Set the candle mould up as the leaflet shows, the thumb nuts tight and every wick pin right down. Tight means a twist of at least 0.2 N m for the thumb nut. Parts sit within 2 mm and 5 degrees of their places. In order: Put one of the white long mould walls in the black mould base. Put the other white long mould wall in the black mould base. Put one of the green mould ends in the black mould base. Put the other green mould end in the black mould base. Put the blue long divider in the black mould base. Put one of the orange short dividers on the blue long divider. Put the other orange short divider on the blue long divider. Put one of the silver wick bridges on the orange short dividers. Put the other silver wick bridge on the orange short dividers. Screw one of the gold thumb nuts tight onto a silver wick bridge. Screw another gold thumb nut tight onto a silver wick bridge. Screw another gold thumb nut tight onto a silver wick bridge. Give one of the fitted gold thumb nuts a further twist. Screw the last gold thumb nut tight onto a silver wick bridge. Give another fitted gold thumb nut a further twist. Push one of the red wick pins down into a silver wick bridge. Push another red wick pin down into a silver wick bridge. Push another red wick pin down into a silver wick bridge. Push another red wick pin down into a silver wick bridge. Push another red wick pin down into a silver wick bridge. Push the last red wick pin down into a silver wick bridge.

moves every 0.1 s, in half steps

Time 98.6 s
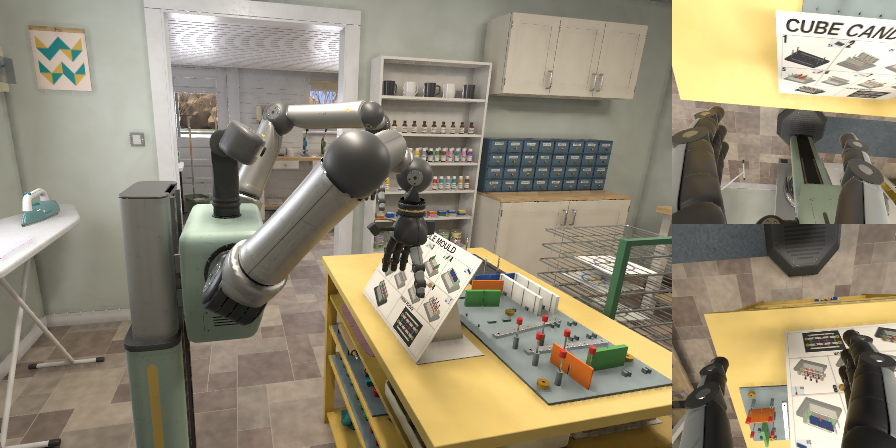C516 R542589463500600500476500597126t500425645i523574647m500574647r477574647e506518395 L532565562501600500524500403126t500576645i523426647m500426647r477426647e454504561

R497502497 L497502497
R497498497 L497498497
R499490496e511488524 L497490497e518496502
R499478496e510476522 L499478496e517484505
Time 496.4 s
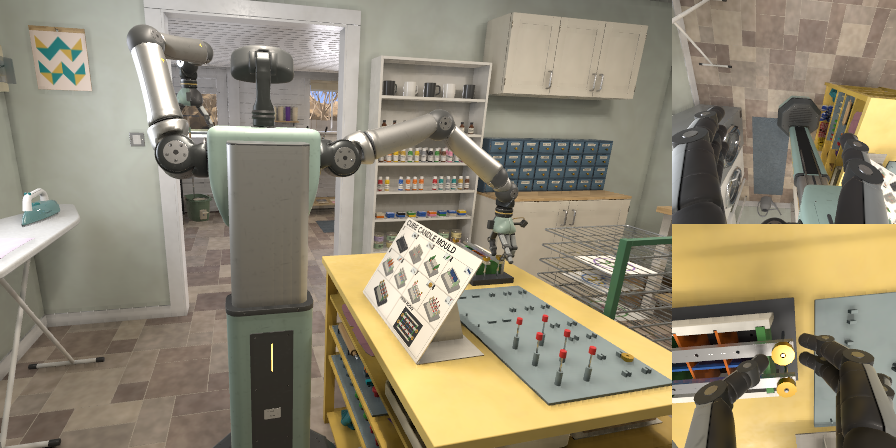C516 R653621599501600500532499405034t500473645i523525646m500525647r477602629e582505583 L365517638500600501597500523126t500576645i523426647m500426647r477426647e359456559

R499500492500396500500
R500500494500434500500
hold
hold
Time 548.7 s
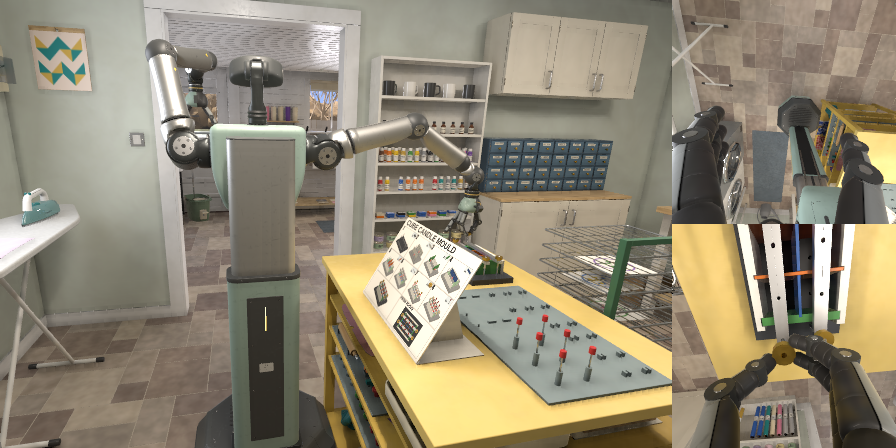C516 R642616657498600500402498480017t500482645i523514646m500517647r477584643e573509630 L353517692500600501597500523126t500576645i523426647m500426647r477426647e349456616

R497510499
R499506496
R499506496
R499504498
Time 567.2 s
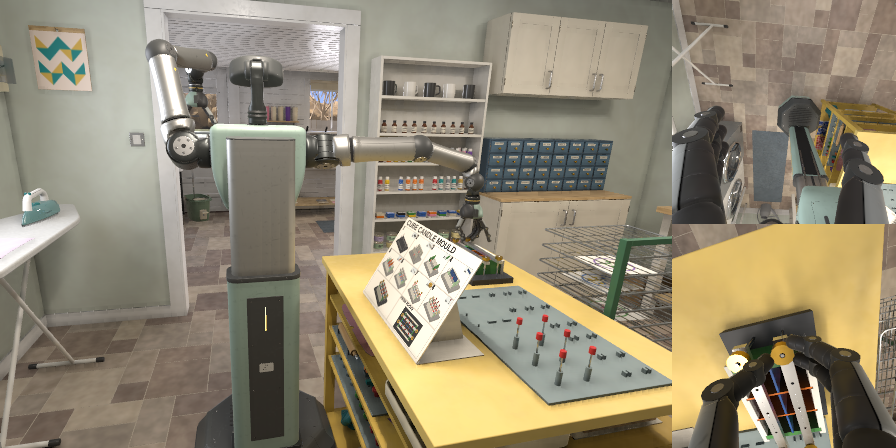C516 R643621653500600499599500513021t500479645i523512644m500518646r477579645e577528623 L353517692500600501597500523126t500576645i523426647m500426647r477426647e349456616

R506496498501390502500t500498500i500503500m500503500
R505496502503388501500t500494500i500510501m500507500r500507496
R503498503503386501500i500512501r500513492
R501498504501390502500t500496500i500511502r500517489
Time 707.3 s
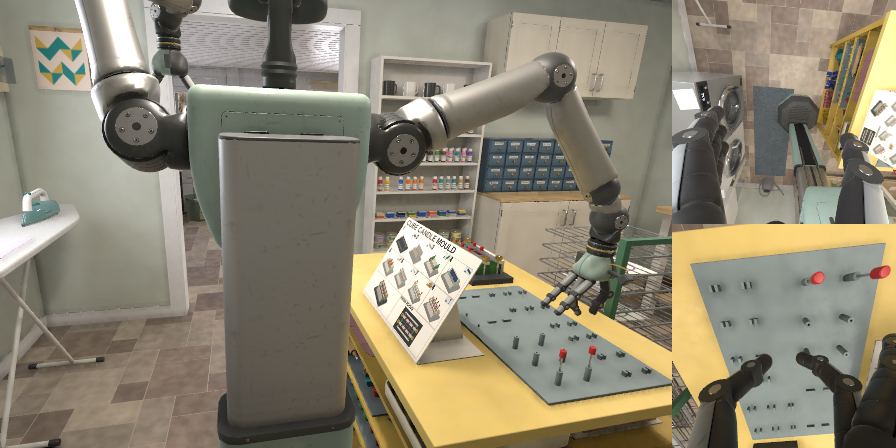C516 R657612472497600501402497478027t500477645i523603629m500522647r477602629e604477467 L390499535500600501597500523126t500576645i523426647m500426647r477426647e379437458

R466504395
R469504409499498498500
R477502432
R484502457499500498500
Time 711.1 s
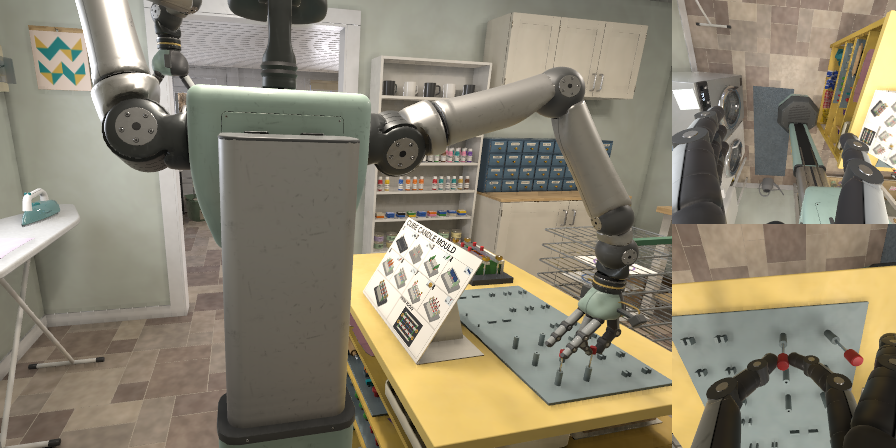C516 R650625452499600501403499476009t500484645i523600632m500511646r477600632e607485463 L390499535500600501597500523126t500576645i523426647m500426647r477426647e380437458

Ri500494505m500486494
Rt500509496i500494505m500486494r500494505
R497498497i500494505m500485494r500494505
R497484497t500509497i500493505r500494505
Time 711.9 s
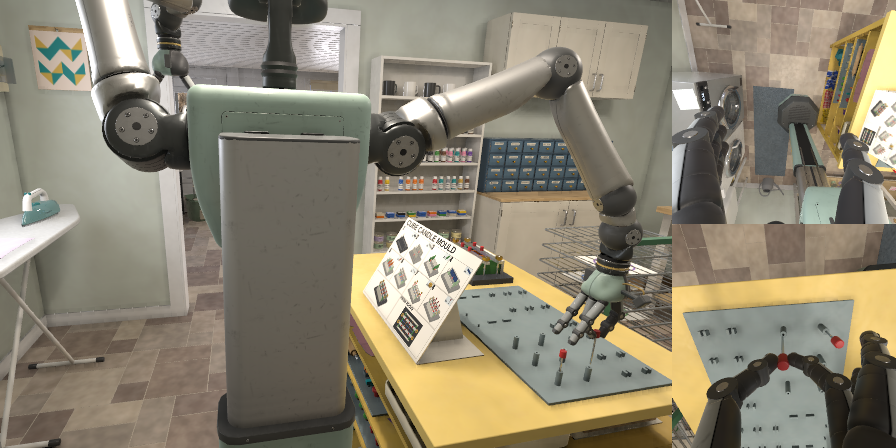C516 R650613452499600501403499476008t500485644i523587641m500511646r477587641e604476462 L390499535500600501597500523126t500576645i523426647m500426647r477426647e380437458

R497458497i500496502r500501499
R499478496i500495503
hold
hold
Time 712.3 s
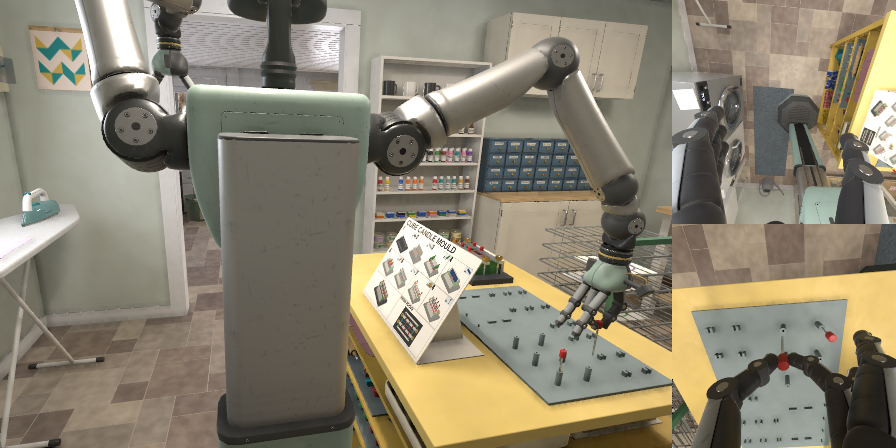C516 R650608452499600501403499476008t500485644i523582644m500511646r477585643e601472462 L390499535500600501597500523126t500576645i523426647m500426647r477426647e380437458

hold
hold
B504500500
B510500500
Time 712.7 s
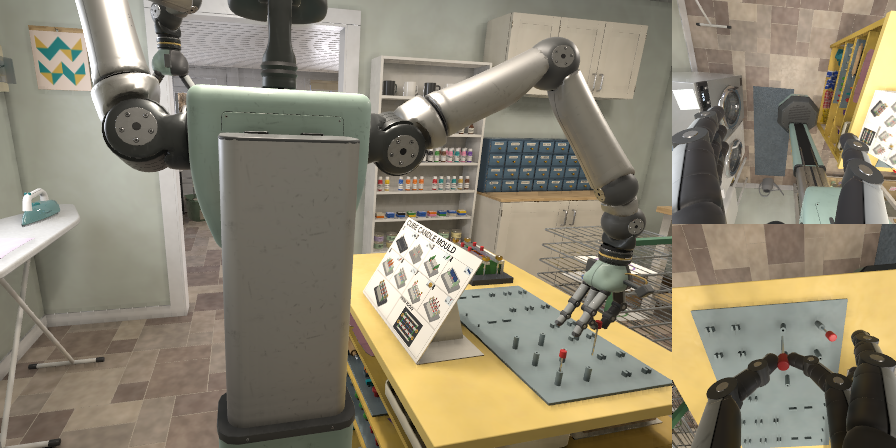C516 R650609452499600501403499476008t500485644i523582644m500511646r477584643e601472463 L390498536500600501597500523126t500576645i523426647m500426647r477426647e379437459

B518500500
B526499500
B533499500
R496500506 B539499500
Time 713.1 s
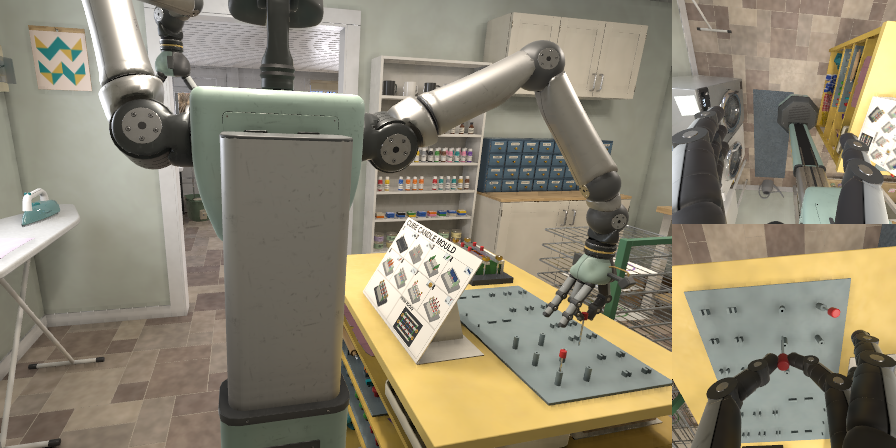C516 R648609464499600501403499476008t500485644i523582644m500511646r477584643e599472473 L387498547500600501597500523126t500576645i523426647m500426647r477426647e377437469

B545499500
B549499500
B554499500
B558499500
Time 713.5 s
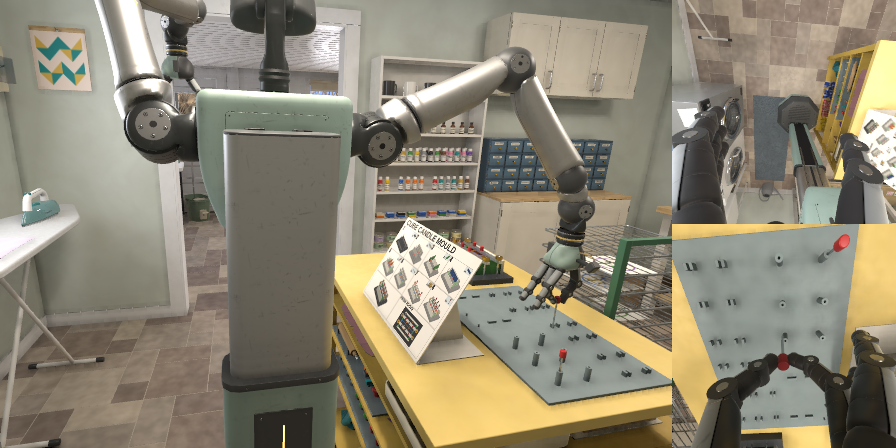C516 R643609486499600501403499476008t500485644i523581644m500511646r477584643e595472493 L382498569500600501597500523126t500576645i523426647m500426647r477426647e373437489

B560499500
B563499500
B563499500
R504502492500500500500 B564499500
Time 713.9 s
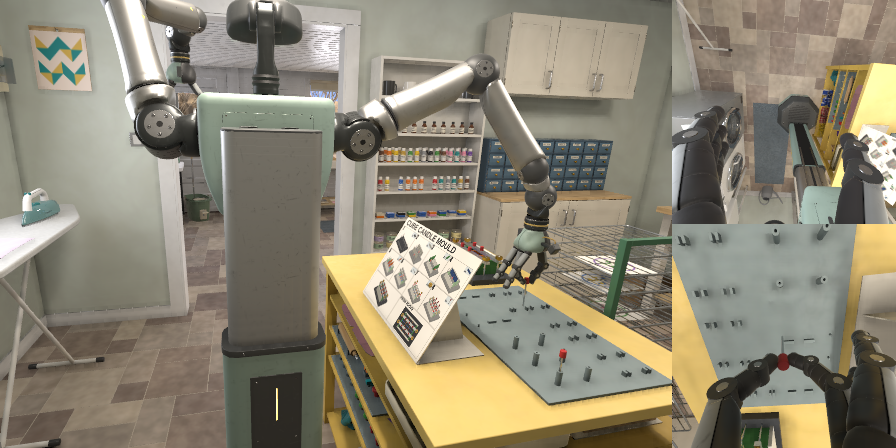C516 R635607514499600500403499476008t500485644i523581644m500511646r477584643e590472519 L374500598501600500597499523126t500576645i523426647m500426647r477426647e368437515

B563499500
B560499500
B557498499
B555498499
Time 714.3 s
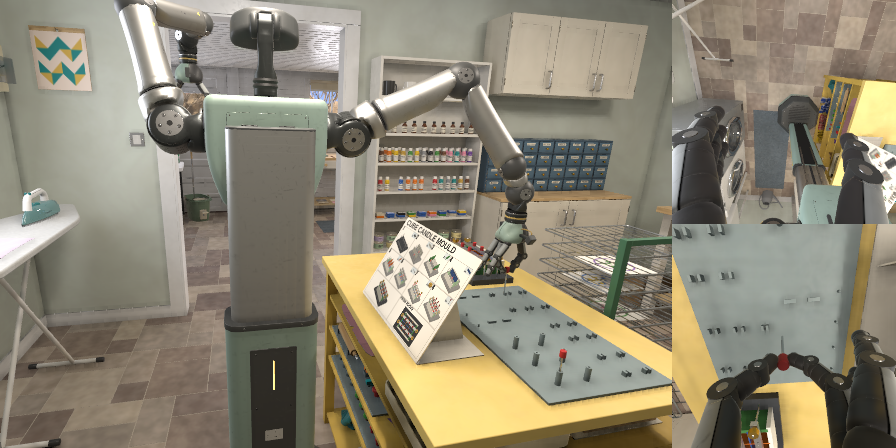C516 R632609537499600500403499477008t500485644i523581644m500511646r477584643e585474544 L372498621500600501598500522126t500576645i523426647m500426647r477426647e362436539

B550499500
B546500501
B540500500
B533500500
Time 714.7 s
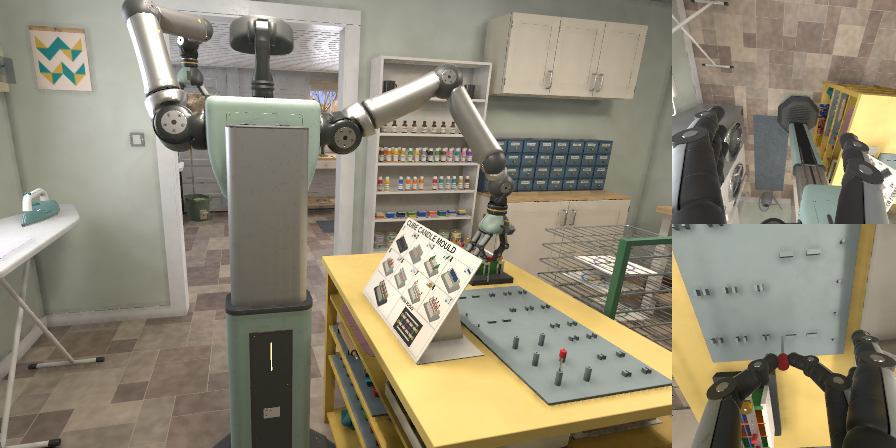C516 R627608556499600500403499477008t500485644i523581644m500511646r477584643e580474564 L366499641500600500597499522126t500576645i523426647m500426647r477426647e358436559

B525499500
B519499500
B512500500
hold
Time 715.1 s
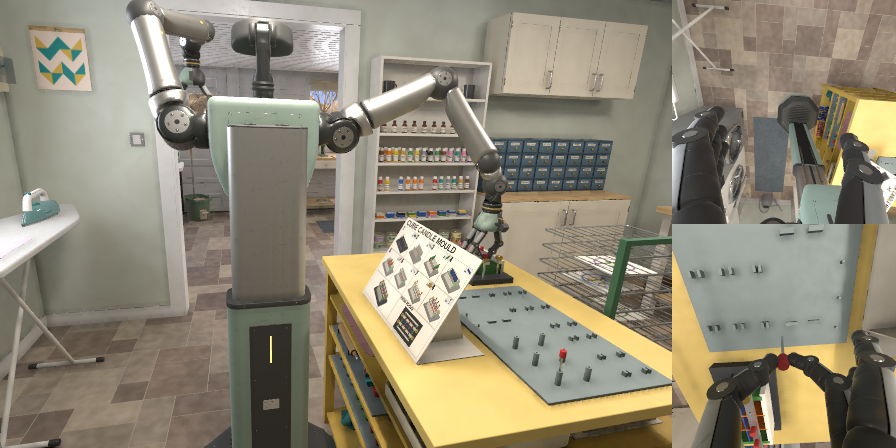C516 R626609563499600500403499477008t500485644i523581644m500511646r477584643e579474572 L366498647500600501597500522126t500576645i523426647m500426647r477426647e356436567

hold
hold
R499500496
hold
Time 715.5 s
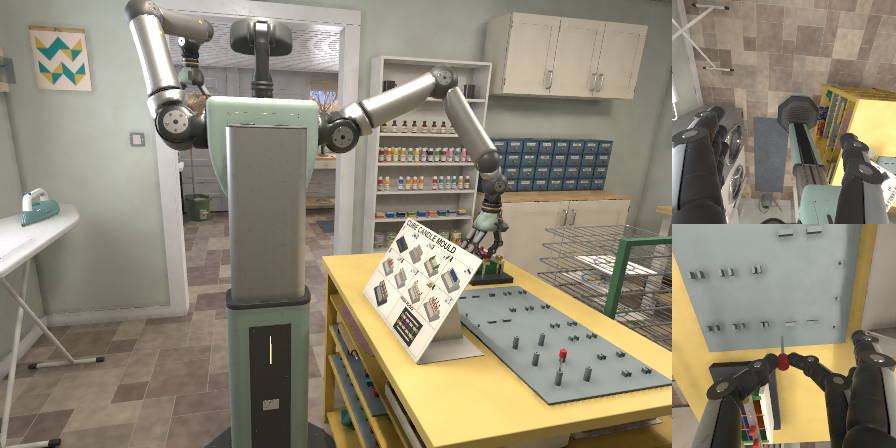C516 R626608562499600501403499477008t500485644i523581644m500511646r477584643e578474573 L365498646500600501597500522126t500576645i523426647m500426647r477426647e356436568

hold
hold
hold
hold
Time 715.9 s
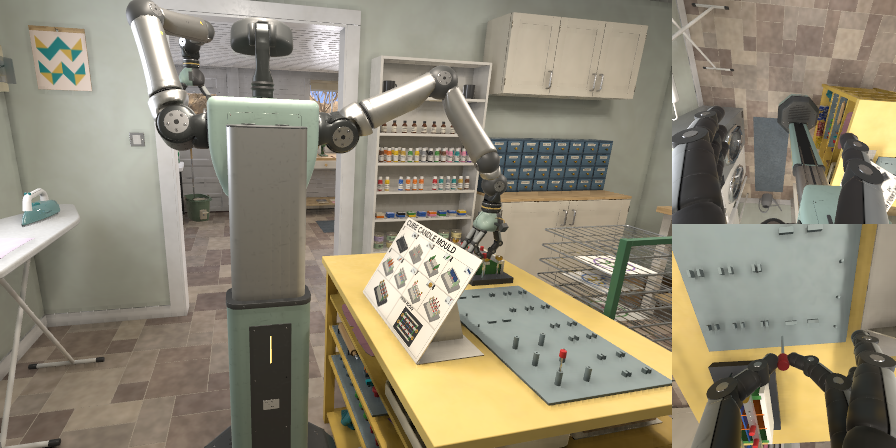C516 R626609563499600500403499477008t500485644i523581644m500511646r477584643e578474573 L365499647500600501597500522126t500576645i523426647m500426647r477426647e356436568

hold
R501480502 L498502494
R504462511
R511458526
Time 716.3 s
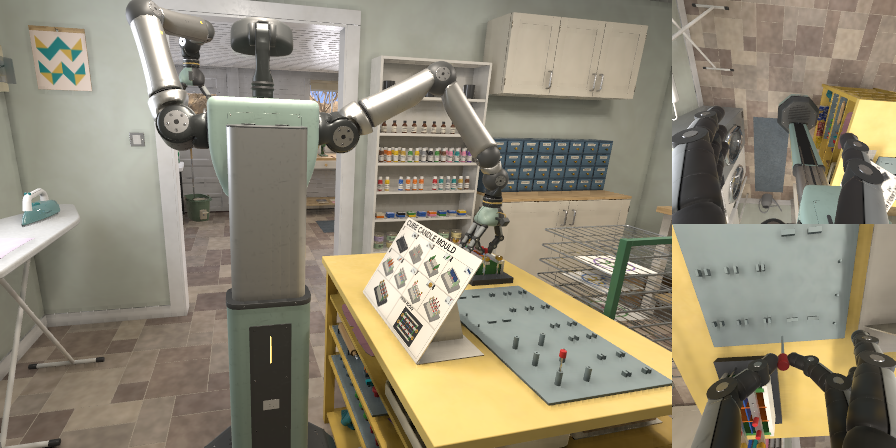C516 R627603565499600500403499477008t500485644i523581644m500511646r477584643e577471573 L366499647500600501597500522126t500576645i523426647m500426647r477426647e356436568

R517464541
R528472558 L499502496
R537480574
R542488587500502500500
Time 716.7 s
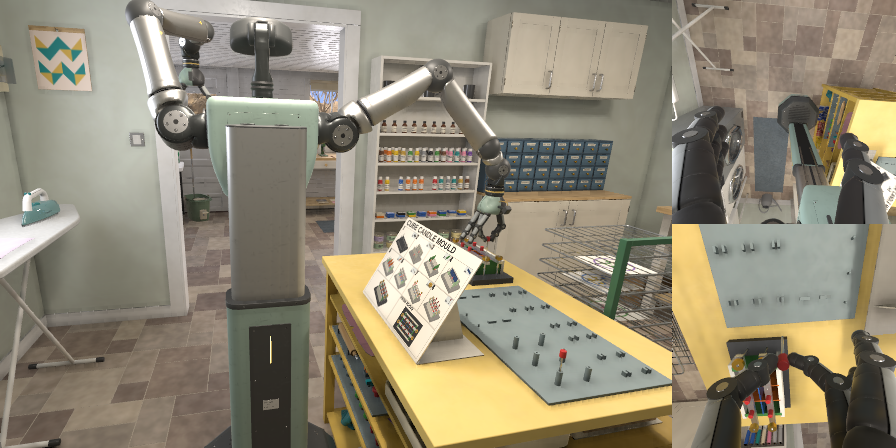C516 R634598579499600500403499477008t500485644i523581644m500511646r477584643e575469576 L365499647500600501597500522126t500576645i523426647m500426647r477426647e356436568

R544492592
R546492596
R545492594
R538496582
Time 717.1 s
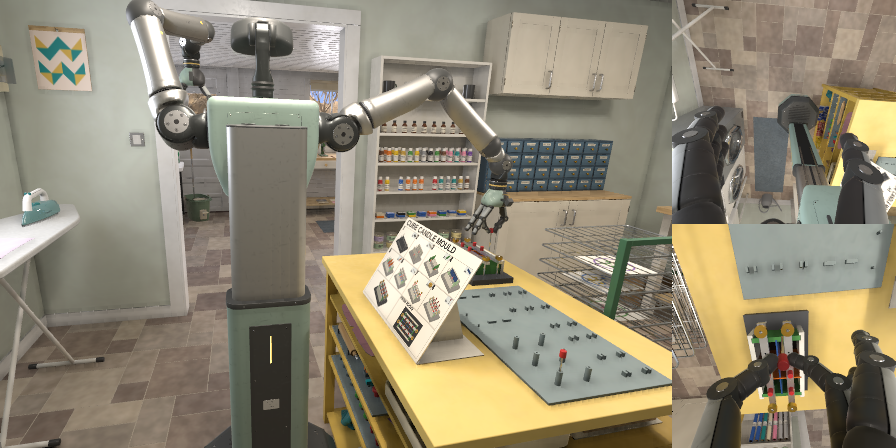C516 R644596600499600500403499478008t500485644i523581644m500511646r477584643e578474583 L366499647500600501597500522126t500576645i523426647m500426647r477426647e356436568

R532500571
R527508556
R522516543
R512524528
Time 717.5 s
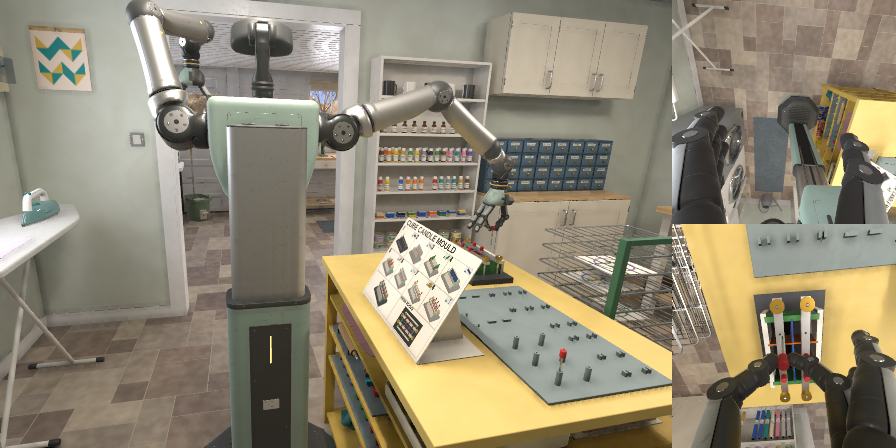C516 R650598612498600500403498478008t500485644i523581644m500511646r477584643e580483588 L366499647500600501597500522126t500576645i523426647m500426647r477426647e356436568

R504524511
R498516501
R497504499501500497500
R497498497
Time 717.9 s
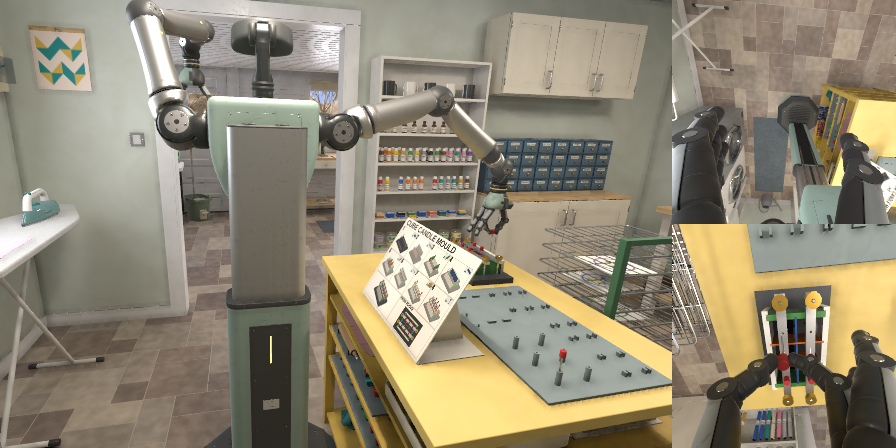C516 R651602614499600500402499478008t500485644i523581644m500511646r477584643e581487589 L366499647500600501597500522126t500576645i523426647m500426647r477426647e356436568

hold
hold
hold
R499510496499500503500
R498518494498500507500
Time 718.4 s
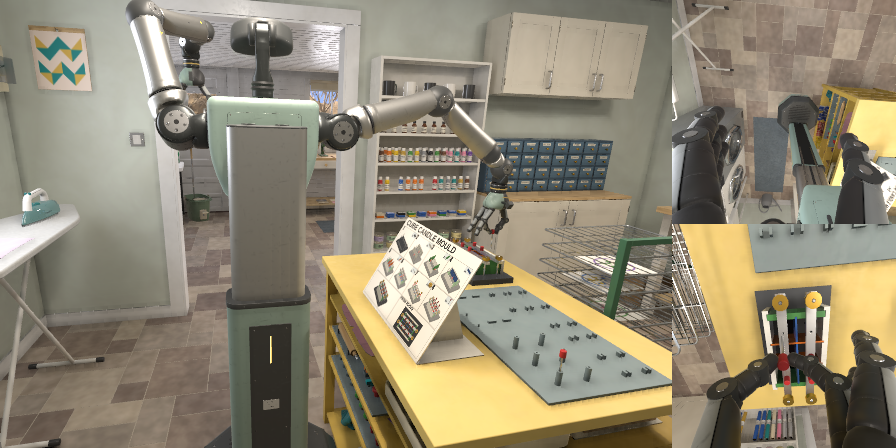C516 R651602614499600500402499478008t500485644i523581644m500511646r477584643e582488589 L365499647500600501597500522126t500576645i523426647m500426647r477426647e356436568

R498518494
R497512497
R497510497
R494510496
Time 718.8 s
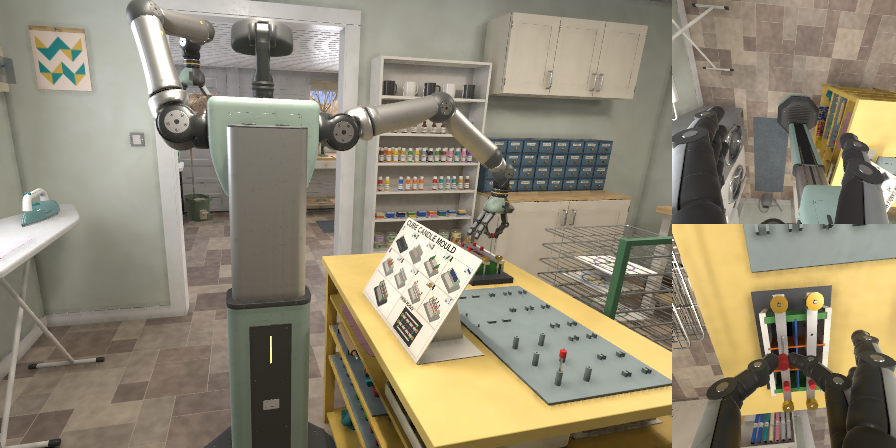C516 R651606613496600500402496478008t500485644i523581644m500511646r477584643e583492589 L366499647500600501597500522126t500576645i523426647m500426647r477426647e356436568

hold
hold
hold
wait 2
R497496497
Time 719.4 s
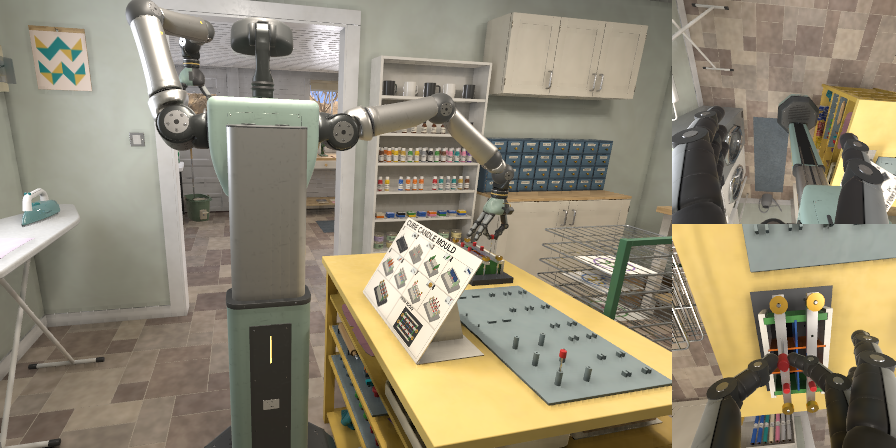C516 R651607613496600500402496478008t500485644i523581644m500511646r477584643e583492589 L366499647500600501597500522126t500576645i523426647m500426647r477426647e356436568

hold
hold
hold
hold
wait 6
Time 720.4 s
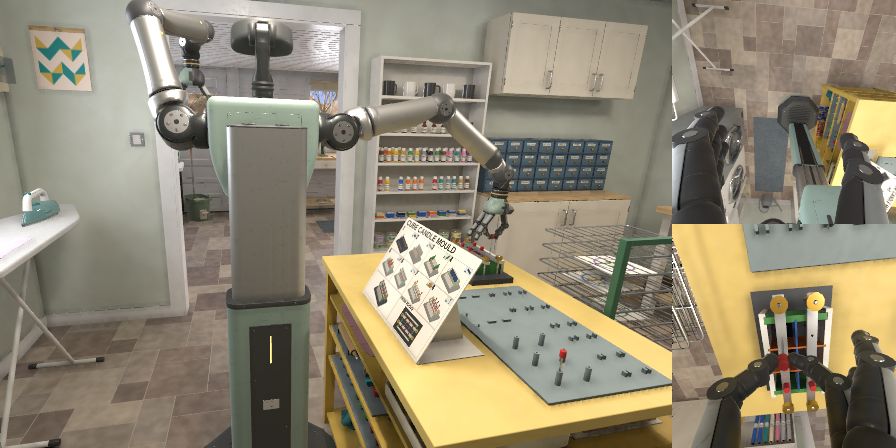C516 R651606613496600500402496478008t500485644i523581644m500511646r477584643e583492589 L366499647500600501597500522126t500576645i523426647m500426647r477426647e356436568

hold
hold
hold
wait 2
R495516498
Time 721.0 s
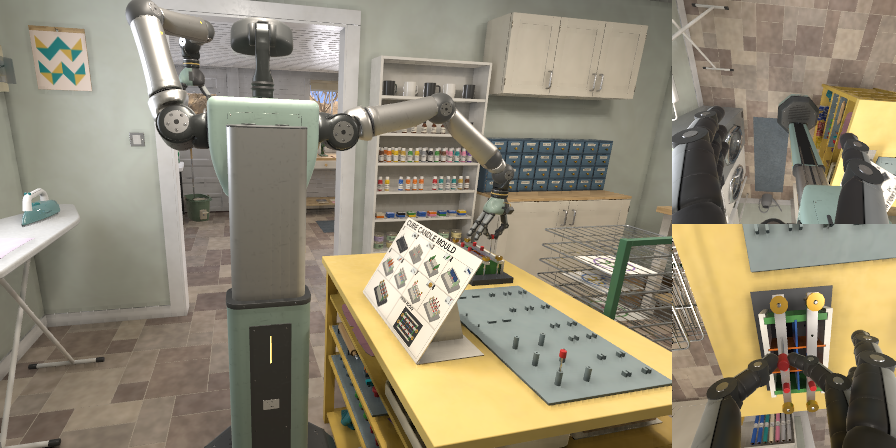C516 R651607613496600500402496478008t500485644i523581644m500511646r477584643e583492589 L366499647500600501597500522126t500576645i523426647m500426647r477426647e356436568

R494532496500498500500
R495544493
R495544493
R494542494
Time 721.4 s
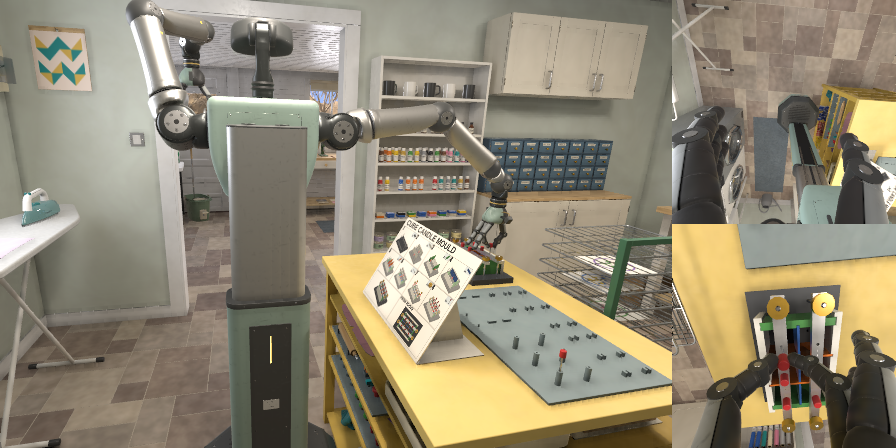C516 R651616613496600499403496478008t500485644i523581644m500511646r477584643e584499590 L366499647500600501597500522126t500576645i523426647m500426647r477426647e356436568

R494534494
R494524494
R493516492
R493510492
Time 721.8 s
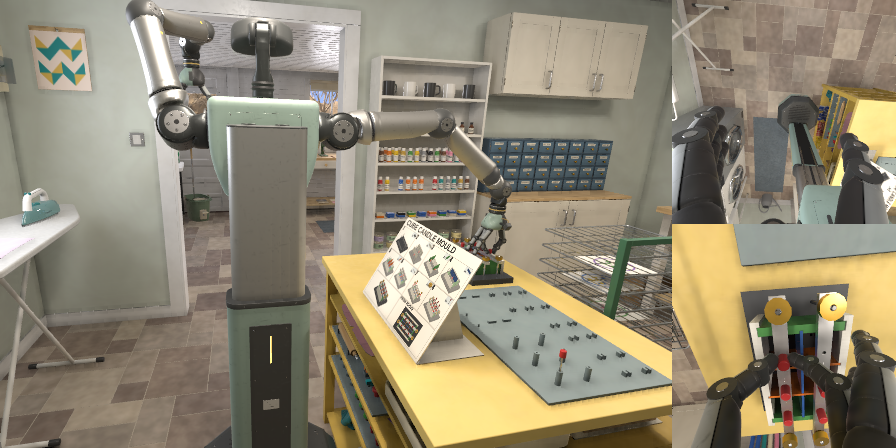C516 R651621613496600499403496478008t500485644i523581644m500511646r477584643e585504590 L366499647500600501597500522126t500576645i523426647m500426647r477426647e356436568

R493508492
R493510492
hold
hold
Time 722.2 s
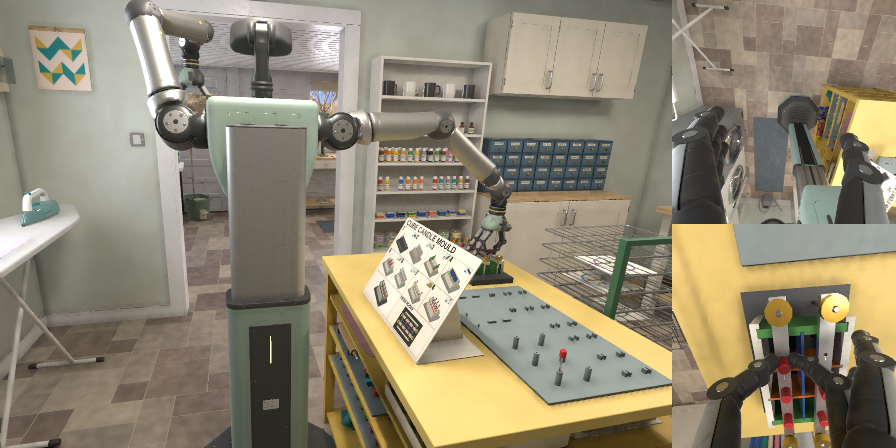C516 R651622613496600499402496478008t500486644i523581644m500511646r477584643e585506590 L365499647500600501597500522126t500576645i523426647m500426647r477426647e356436568

hold
R492502495t500507498m500489496r500503498
Rt500502499m500496499r500501499
Rt500499500m500501500r500501500
hold
Rt500499500m500501500r500502499
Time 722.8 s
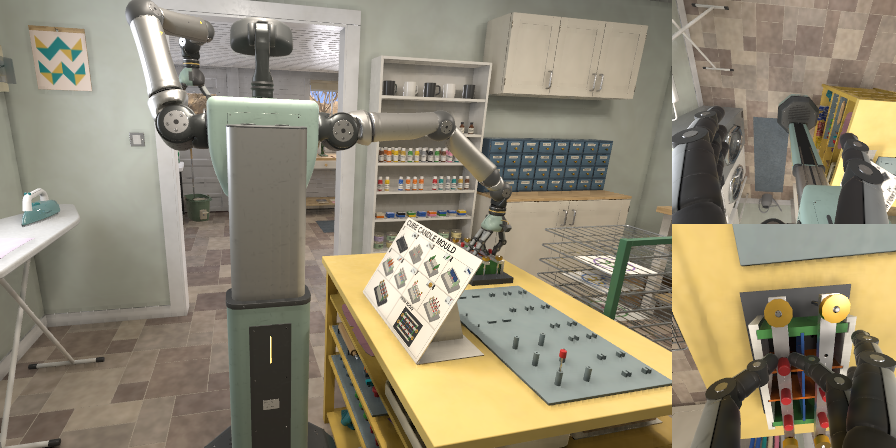C516 R651623613496600499403496478011t500484644i523581644m500513647r477583644e585506590 L366499647500600501597500522126t500576645i523426647m500426647r477426647e356436568

Rt500499500
Rt500497500i500504498m500504500r500504498
Rt500492500i500509494m500509499r500508495
Rt500488500i500511493m500511500r500507496
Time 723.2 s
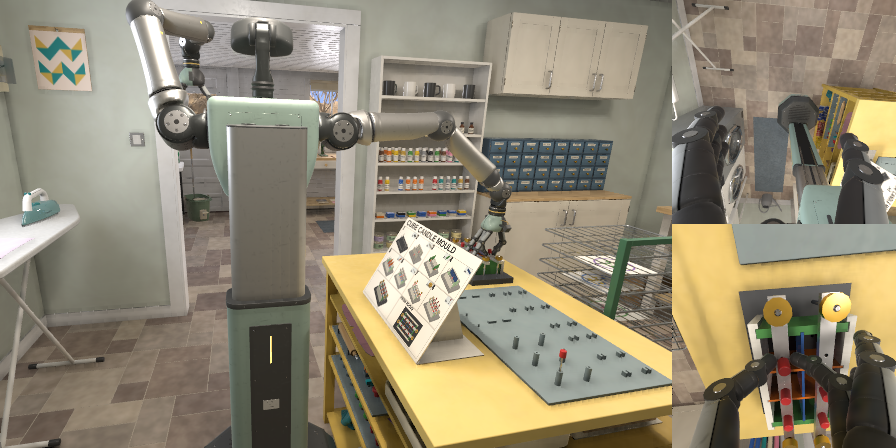C516 R651623613496600499403496478017t500481644i523585642m500516646r477586642e585506590 L365499647500600501597500522126t500576645i523426647m500426647r477426647e356436568

Rt500492500i500511493m500508500r500511492
Rt500496501i500512491r500507495
Ri500510492r500508494
Ri500505496r500507494
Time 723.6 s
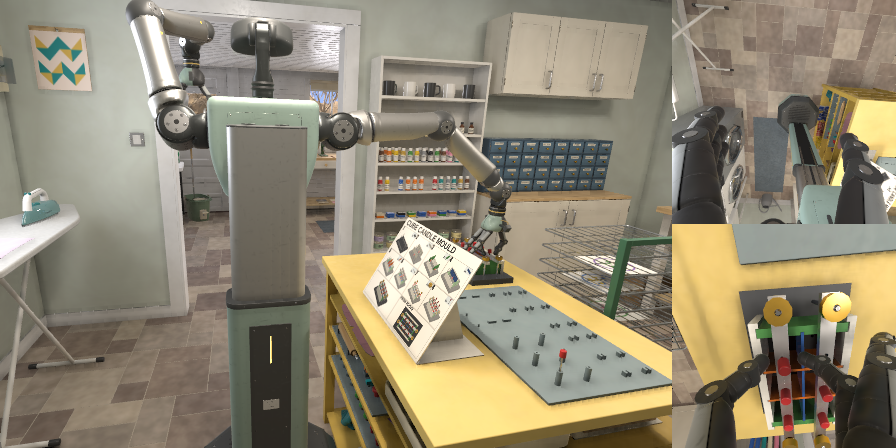C516 R651623614496600499403496478032t500474645i523597634m500524646r477596635e585506590 L366499647500600501597500522126t500576645i523426647m500426647r477426647e356436568

Ri500505495
hold
Ri500504497r500504496
R493494492
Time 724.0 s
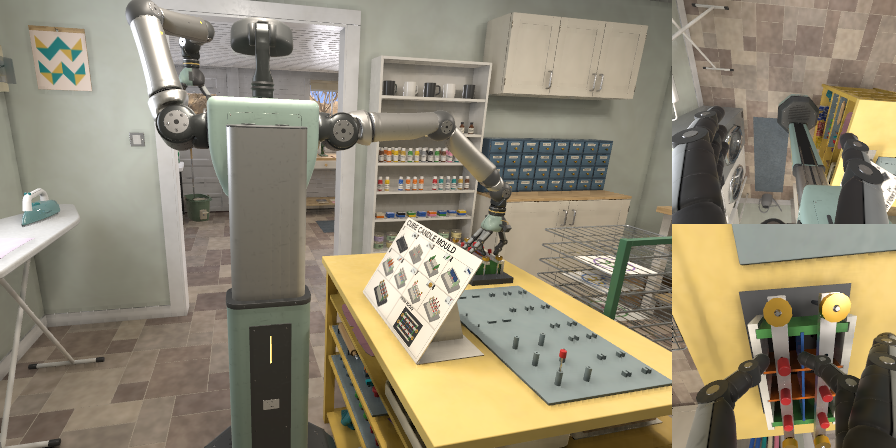C516 R651623613496600499403496478032t500474645i523600632m500524646r477599632e585506590 L366499647500600501597500522126t500576645i523426647m500426647r477426647e356436568

R494476494
R494458496r500503498
R495452498
R494460496r500504496
